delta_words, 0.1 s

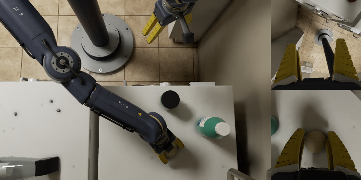R 148 905 -143, 41 79 -46, -75 0 -67, 70. L 99 648 286, 0 100 0, -88 0 -47, 110. Camera 934, 0 99 13, 100 0 0

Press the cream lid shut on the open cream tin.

R down 1 tipaway 0 open 20 L right 0 open 1
